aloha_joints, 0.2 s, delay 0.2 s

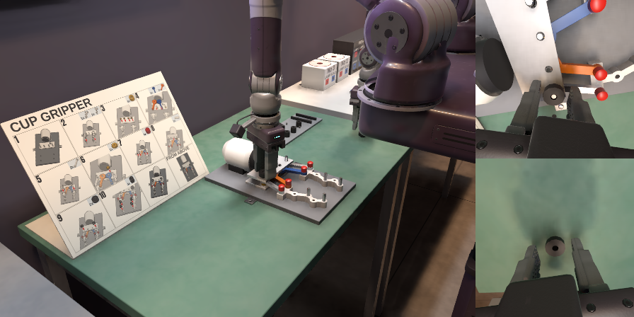R joints 31 31 64 85 -26 0 -104, 297 -329 36, 0 0 -100, 99 16 0, 43. L joints -14 51 22 107 -52 0 -47, 372 114 62, 0 0 -100, -92 39 1, 37. Torso joints 920. Base. Camera -127 858 571, 54 -69 -47, -79 -61 -2
[-0.237, 0.891, 0.382, 1.870, -0.916, 0.003, -0.813, 0.39, 0.534, 0.547, 1.111, 1.480, -0.460, -0.001, -1.809, 0.46, 0.920, 0.000, 0.000, 0.000]

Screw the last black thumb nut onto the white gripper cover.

[-0.238, 0.890, 0.384, 1.869, -0.916, 0.004, -0.813, 0.39, 0.539, 0.575, 1.175, 1.385, -0.468, 0.001, -1.808, 0.46, 0.920, 0.000, 0.000, 0.000]
